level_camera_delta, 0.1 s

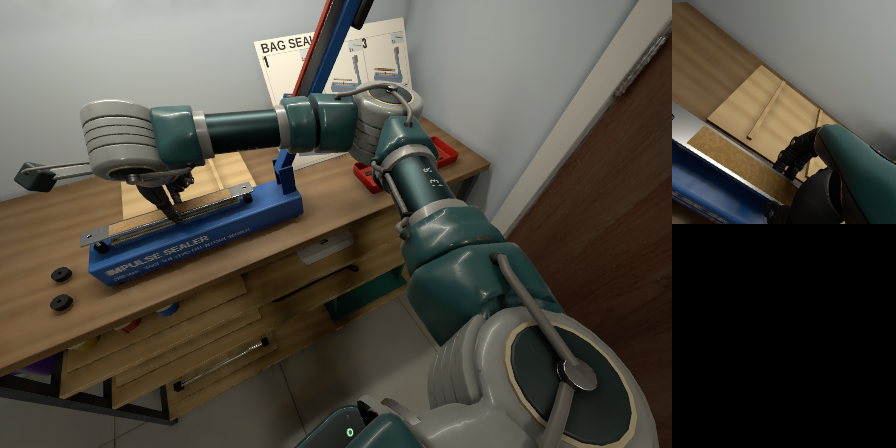R -302 370 348, -3 100 -1, -47 0 88, 28, tips 15 25 124, 24 67 125, 6 67 125, -10 42 56, -22 42 51. Base. Camera 472, 0 77 64, 100 0 0

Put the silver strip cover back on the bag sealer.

R500503500500500500485t501512497i499495498m500495498r500500500l501500500 B500500500
